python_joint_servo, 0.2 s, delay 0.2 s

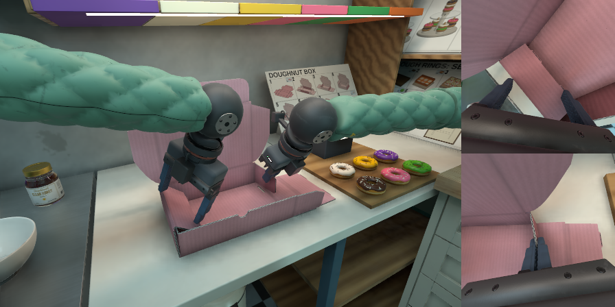R joints 79 57 -82 135 -128 84 -105, 662 -191 44, 56 3 -83, 6 -100 0, 2. L joints 109 28 -109 122 80 -90 28, 654 47 71, 32 28 -90, -84 -36 -41, 93. Torso joints 565. Base. Camera 246 169 354, 78 -47 -40, -53 -85 -4
right.servo_j([1.383, 0.988, -1.438, 2.351, -2.239, 1.466, -1.829])
right.gripper.move(0.002)
left.servo_j([1.905, 0.496, -1.906, 2.135, 1.402, -1.575, 0.484])
left.gripper.move(0.093)
torso.move(0.565)
base.move(0.000, 0.000, 0.000)

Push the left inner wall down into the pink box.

right.gripper.move(0.000)
left.servo_j([1.904, 0.496, -1.907, 2.132, 1.399, -1.576, 0.489])
